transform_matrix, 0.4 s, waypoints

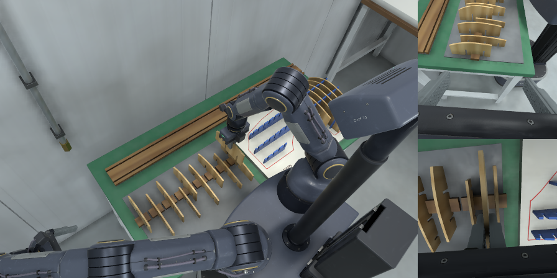R 379 -127 117, 0 1 -100, -11 -99 -1, 5. L 395 511 210, -9 -76 -64, -99 11 0, 110. Base. Camera -22 465 1191, 37 -42 -83, -69 -72 5
right matrix: 0.994 -0.113 0.002 0.379 -0.113 -0.994 0.008 -0.127 0.001 -0.008 -1.000 0.117; gripper: 0.005
left matrix: -0.068 -0.994 -0.088 0.395 -0.639 0.111 -0.761 0.511 0.766 0.005 -0.642 0.210; gripper: 0.110
base: 0.000 0.000 0.000

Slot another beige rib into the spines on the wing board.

right matrix: 0.993 -0.114 -0.001 0.363 -0.114 -0.993 0.006 -0.273 -0.002 -0.005 -1.000 0.174; gripper: 0.000
left matrix: -0.068 -0.994 -0.087 0.395 -0.640 0.110 -0.760 0.511 0.765 0.005 -0.643 0.210
